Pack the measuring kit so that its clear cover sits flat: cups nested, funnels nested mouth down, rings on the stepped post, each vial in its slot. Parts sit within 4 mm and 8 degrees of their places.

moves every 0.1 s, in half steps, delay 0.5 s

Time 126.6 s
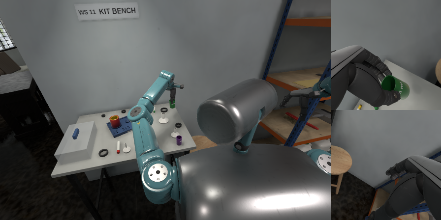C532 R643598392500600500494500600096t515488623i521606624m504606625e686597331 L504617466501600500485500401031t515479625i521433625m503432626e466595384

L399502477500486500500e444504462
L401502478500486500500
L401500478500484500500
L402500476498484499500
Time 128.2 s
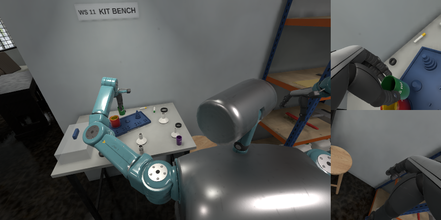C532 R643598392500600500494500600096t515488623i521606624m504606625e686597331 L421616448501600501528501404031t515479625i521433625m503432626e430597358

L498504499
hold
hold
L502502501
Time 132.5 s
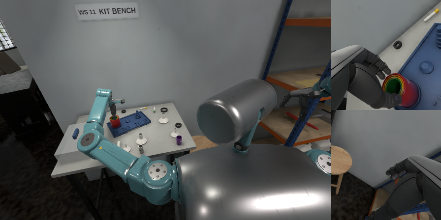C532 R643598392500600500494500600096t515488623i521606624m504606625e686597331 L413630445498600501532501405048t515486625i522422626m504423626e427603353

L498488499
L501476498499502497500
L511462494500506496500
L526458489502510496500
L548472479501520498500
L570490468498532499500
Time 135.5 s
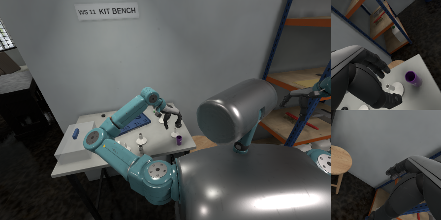C532 R643598392500600500494500600096t515488623i521606624m504606625e686597331 L509622402500600500409500459048t516485625i522421626m504422625e431604359

L500532500
L500524500
L500514500
hold
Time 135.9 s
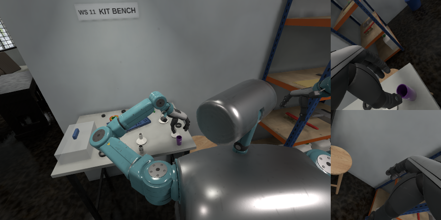C532 R643598392500600500494500600096t515488623i521606624m504606625e686598331 L515629400500600500405500468048t516485625i522421626m504422625e433608362

hold
hold
L498508499
L497516501
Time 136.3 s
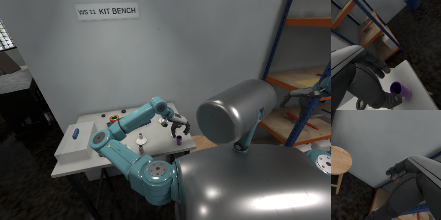C532 R643598392500600500494500600096t515488623i521606624m504606625e686598331 L515634400501600500405500468048t516485625i522421626m504422625e433610361

L497522501
L498522499
L498520499
L497514501
L499508502
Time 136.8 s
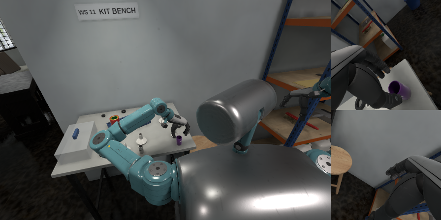C532 R643598392500600500494500600096t515488623i521606624m504606625e686598331 L515636400500600500405500468048t516485625i522421626m504422625e432611360

hold
hold
Lt500496499i499504499m500502500
Lt500494499i499506499m500505500
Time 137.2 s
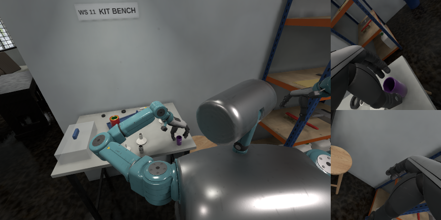C532 R643598392500600500494500600096t515488623i521606624m504606625e686598331 L514640400500600500405500468048t516485625i522421626m504422625e432613359

Li500506500
Lt499496500i500504500m500504500
Li500504500m500504500
Lt500497500i500505500m500504500
Lt500497500i500505500m500504500
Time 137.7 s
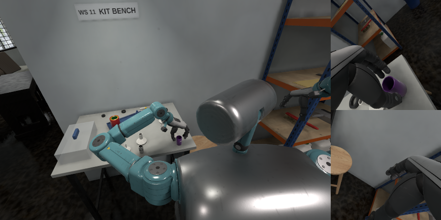C532 R643598392500600500494500600096t515488623i521606624m504606625e686598331 L514641400500600500405500468043t516482624i521425625m504424625e432613359

Lt500497500i500505500m500504500
Lt500497500i500505500m500504500
Lt500496500i500503500m500504500
Lt500501500i500499500m500504500
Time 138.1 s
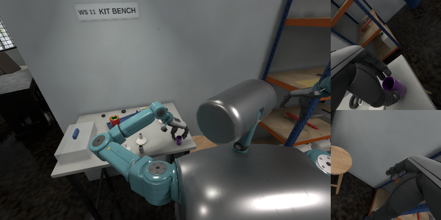C532 R643598392500600500494500600096t515488623i521606624m504606625e686598331 L514641400500600500405500468033t515478624i521430625m504429625e432613359

Lm500505500
Lt500496500i500504499m501500500
Lt501491498i500507498m500500499
Lt500493499i500505499m500499499
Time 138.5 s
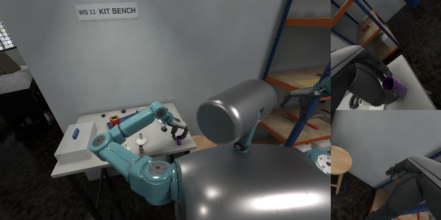C532 R643598392500600500494500600096t515488623i521606624m504606625e686598331 L514641400500600500405500468027t515476624i521435626m504434625e432613359

L500498500t500495499
L501490498m500501500
L501478498t501495499
L500464500e502478505
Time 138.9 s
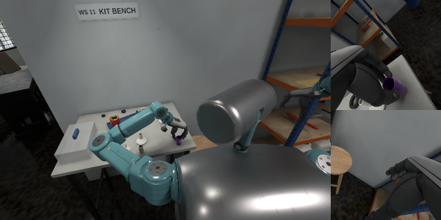C532 R643598392500600500494500600096t515488623i521606624m504606625e686598331 L514641400500600500405500468026t515476624i521435625m504435625e432613359

L500452500
L500446500
L497444501
L494440504500498500500
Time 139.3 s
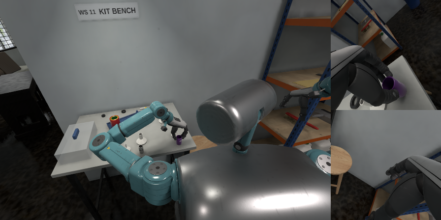C532 R643598392500600500494500600096t515488623i521606624m504606625e686598331 L514638400501600500405500468025t515475624i521435625m504434625e432612360

L487440505500494500500
L468452515500486500500
L447466523500476500500
L431484530500468500500
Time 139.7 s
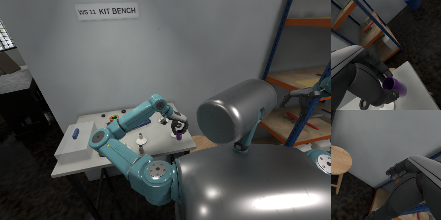C532 R643598392500600500494500600096t515488623i521606624m504606625e686598331 L514627400501600500405500468025t515475624i521435625m504434625e433607361

L423496533499466502500
L420504536499464502500e474496459
L419506538500464500500
L416502536500462500500
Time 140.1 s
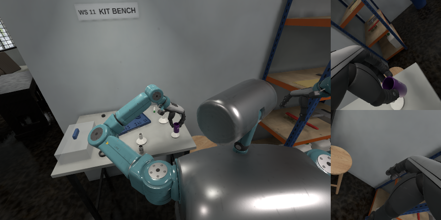C532 R643598392500600500494500600096t515488623i521606624m504606625e686598331 L507617403501600500409501458025t515475624i521435625m504434625e432602360

L416500536500462500500
L416498535500464500500
L416498535501464503500
L416498535501464503500
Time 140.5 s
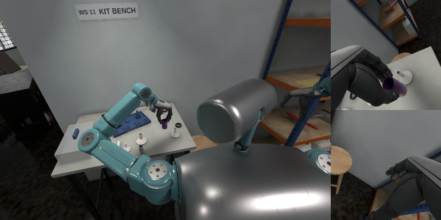C532 R643598391500600500494500600096t515488623i521606624m504606625e686597331 L491617411501600500423500436025t515475624i521435625m504434625e426602352

L418500535500464500500t501494499i500505499
L418500535500462500500t501495499
L419500538499462502500
L419498538501464503500t501493499i499505499m500502499e500492500
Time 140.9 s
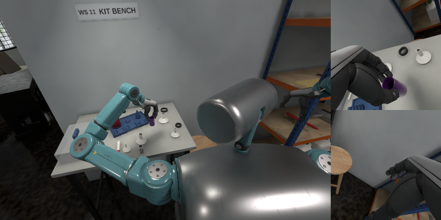C532 R643598391500600500494500600096t515488623i521606624m504606625e686597331 L472617418501600499444500417025t515475624i521435625m504434625e423602346

L418498535502464501500t501492499i499506499
L416500535502464501500
L418502535499464502500
L419502538499462502500i500506498
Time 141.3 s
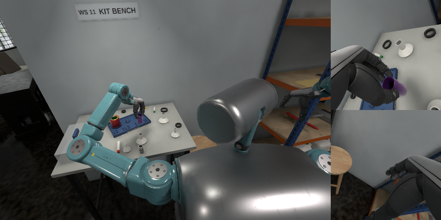C532 R643598392500600500494500600096t515488623i521606624m504606625e686597331 L455617426501600499468499405025t515475624i522436626m504435625e423602345

L419500538502464501500
L420500536502464501500
L423500533501466503500
L438504530499472502500
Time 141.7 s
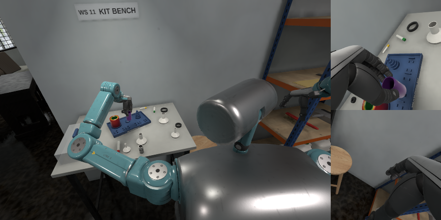C532 R643598392500600500494500600096t515488623i521606624m504606625e686597331 L437617434501600499495499400025t515475624i521436626m504435625e423600347

L452508526501478503500
L472516516501486503500
L486520507
L497514503500498500500t501495499i499504499m500501500
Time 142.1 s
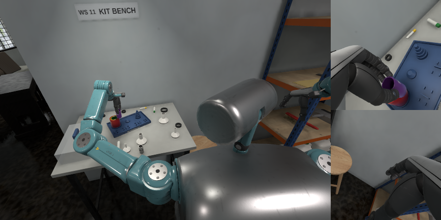C532 R643598392500600500494500600096t515488623i521606624m504606625e686597331 L419617441501600499521499402025t515475625i522436626m504435625e427599352

L499504502
hold
hold
L502500501503500499500
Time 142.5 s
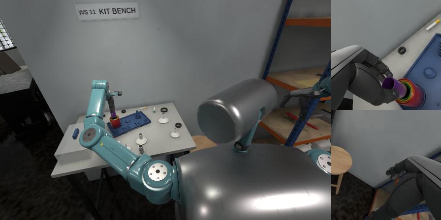C532 R643598392500600500494500600096t515488623i521606624m504606625e686597331 L412620445501600499532499405024t515475625i522436626m504435625e429599356

L504500500
L503502497501500498500
L503502499502500496500e494496493
L502502501
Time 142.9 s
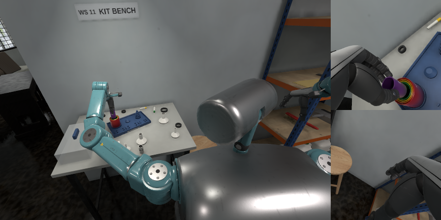C532 R643598392500600500494500600096t515488623i521606624m504606625e686597331 L412620445501600500532499405025t515475625i521436626m504435625e429599356

L502500501
hold
hold
L503502499
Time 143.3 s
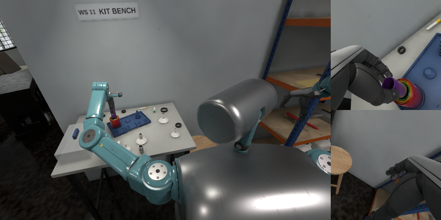C532 R643598392500600500494500600096t515488623i521606624m504606625e686598331 L413621445503600501532500405025t515475625i521436626m504435625e428599355

L506502500
L506504500
L503506499
L500508500
